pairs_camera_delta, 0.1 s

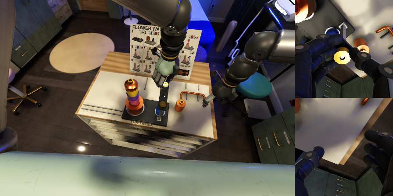R 318 19 606, 0 54 84, 93 -32 21, 64, tips 0 -41 145, 23 40 146, 0 40 147, -23 40 147. L 78 -69 557, 0 53 85, 85 -45 28, 18, tips 0 17 144, 23 -11 144, 0 -19 146, -23 -14 145. Base. Head 3 58. Camera 1516, 0 -53 -85

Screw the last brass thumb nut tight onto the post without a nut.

R: position x=+0 y=+0 z=+0 grip=+1 thumb thumb_x=+0 thumb_y=+0 thumb_z=+0 index index_x=+0 index_y=+0 index_z=+0 middle middle_x=+0 middle_y=+0 middle_z=+0 ring ring_x=+0 ring_y=+0 ring_z=+0 | L: position x=+2 y=+1 z=+0 rotation rx=+0.0 ry=+15.1 rz=+24.2 grip=-15 thumb thumb_x=+0 thumb_y=-8 thumb_z=-4 index index_x=+0 index_y=+0 index_z=+0 middle middle_x=+0 middle_y=+10 middle_z=-3 ring ring_x=+0 ring_y=+4 ring_z=-1 | base forward=+0 left=+0 turn_left=+0.0
